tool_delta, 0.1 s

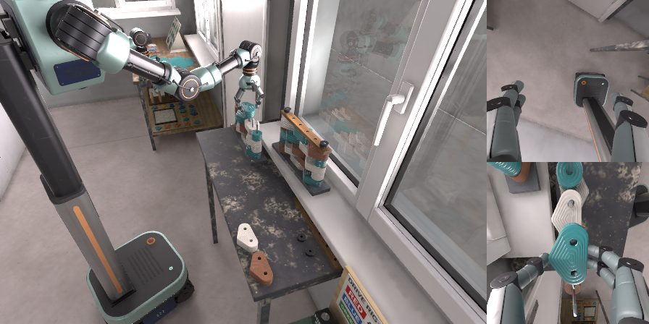R 24 587 1122, 0 100 0, -95 0 -31, 52, tips 0 -35 145, 12 34 146, -12 34 147. L -478 605 1379, 0 100 0, 65 0 -76, 126, tips 0 75 145, 12 -74 147, -12 -74 147. Base. Camera 782, 0 62 78, 100 0 0

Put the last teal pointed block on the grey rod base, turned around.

R500499506500500500485t500523494i500482496m500482496 L500500500 B500500500
